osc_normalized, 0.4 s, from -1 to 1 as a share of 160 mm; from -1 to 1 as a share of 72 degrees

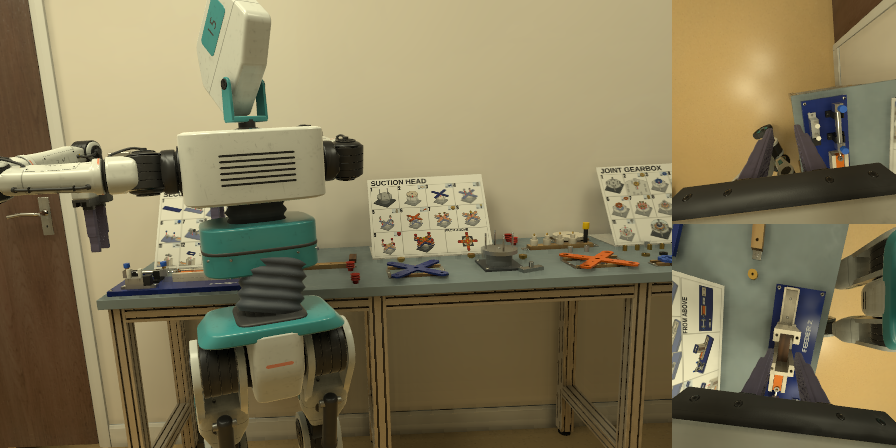R 364 75 155, 0 0 -100, -95 30 0, 38. L 311 403 168, 0 0 -100, 95 -31 0, 38. Base. Camera -1137 151 434, 94 -28 -18, -30 -95 -5

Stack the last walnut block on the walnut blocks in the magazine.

[-0.001, 0.000, 0.016, 0.000, 0.000, 0.000, 0.41, 0.000, 0.000, 0.000, 0.000, 0.000, 0.000, 0.41, 0.000, 0.000, 0.000]
